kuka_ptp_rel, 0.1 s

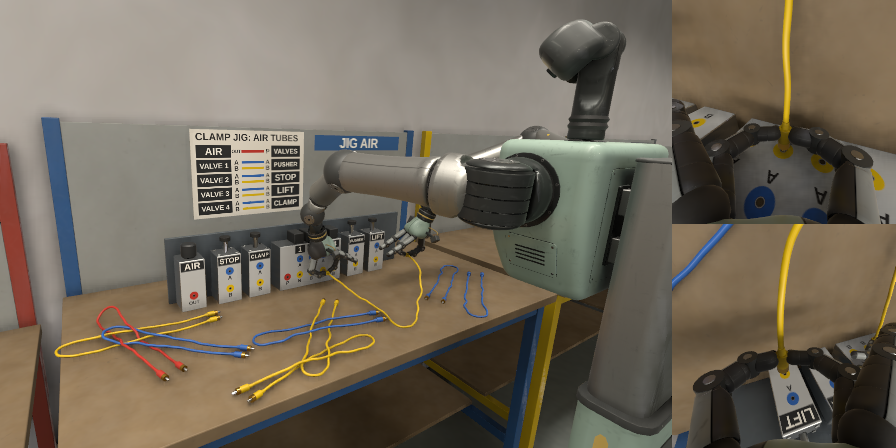R joints 107 31 -122 100 -45 2 70, 607 -103 100, 26 25 -93, -1 97 26, 6, tips 0 -15 127, 23 102 130, 0 9 129, -23 100 131. L joints 93 15 -127 48 -44 36 47, 721 138 39, 8 -33 -94, 4 95 -32, 6, tips 0 13 128, 23 -103 129, 0 -10 130, -23 -103 129. Torso joints 763. Base. Camera -313 812 527, 80 -54 -25, -55 -83 4

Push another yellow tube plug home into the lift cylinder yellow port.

R: PTP_REL {A1 -0.03, A2 -0.03, A3 -0.01, A4 -0.10, A5 0.02, A6 0.05, A7 -0.04}
R: GRIP(0.0)
L: PTP_REL {A1 -0.10, A2 -0.10, A3 0.02, A4 -0.26, A5 -0.09, A6 0.09, A7 -0.12}
L: GRIP(0.0)
